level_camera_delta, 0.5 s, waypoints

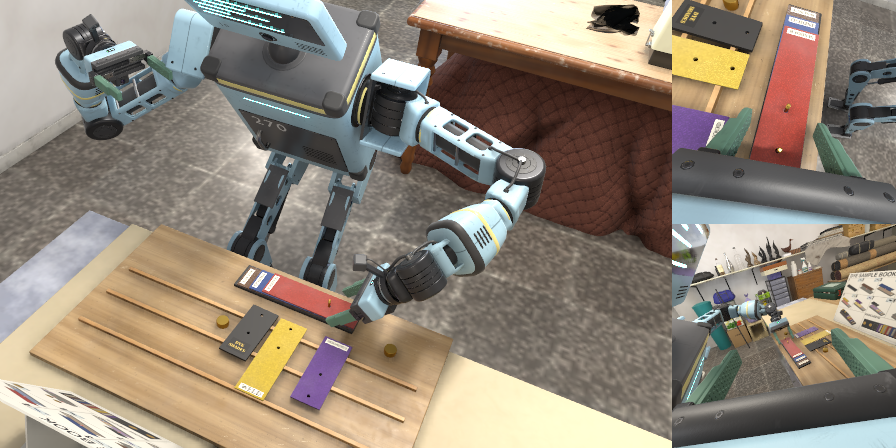R -341 643 1107, 74 7 -67, -67 4 -74, 110. L 90 926 789, -61 75 25, 39 1 92, 76. Camera 1723, 6 67 74, 100 -8 0

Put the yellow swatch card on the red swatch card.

R500500500500500500500 L500482499500498500499
